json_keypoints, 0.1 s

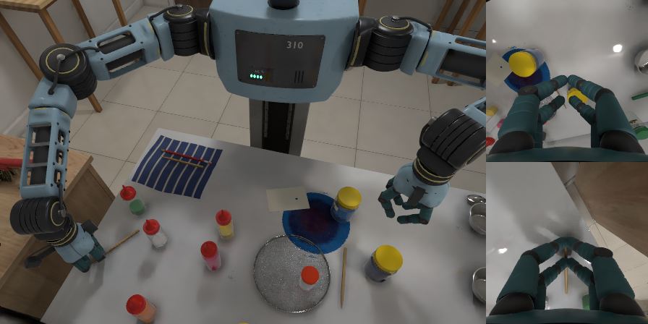R 551 -383 21, -1 1 -100, -64 -77 0, 0, tips 19 -5 130, 19 5 131, -19 5 131, -19 -5 131. L 389 289 164, 0 0 -100, 43 90 0, 0, tips 19 8 131, 19 -7 130, -19 -11 131, -19 11 131. Base. Camera 730 46 735, -58 -14 -80, -18 98 -4
{"right": {"points": [551.2, -384.1, 141.1, 557.0, -375.5, 21.1, 544.2, -390.9, 21.1], "thumb": [18.7, -5.4, 130.1], "index": [18.6, 4.5, 130.9], "middle": [-18.6, 5.3, 130.6], "ring": [-18.6, -4.6, 130.6]}, "left": {"points": [388.9, 289.4, 283.6, 393.2, 298.4, 163.6, 384.6, 280.4, 163.6], "thumb": [18.6, 8.1, 131.2], "index": [18.6, -6.8, 130.1], "middle": [-18.6, -10.8, 131.1], "ring": [-18.6, 10.6, 131.1]}, "base": [0.0, 0.0, 0.000]}

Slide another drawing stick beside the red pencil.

{"right": {"points": [555.3, -388.7, 141.3, 561.8, -380.7, 21.4, 549.0, -396.0, 21.3], "thumb": [18.7, 16.5, 117.3], "index": [18.6, -28.0, 106.9], "middle": [-18.6, -27.3, 107.4], "ring": [-18.6, 26.9, 107.7]}, "left": {"points": [388.9, 289.5, 283.6, 393.3, 298.7, 163.6, 384.4, 280.2, 163.6], "thumb": [18.6, 8.5, 130.9], "index": [18.6, -5.5, 130.0], "middle": [-18.6, -10.9, 131.2], "ring": [-18.6, 10.9, 131.2]}, "base": [0.2, 0.1, 0.000]}
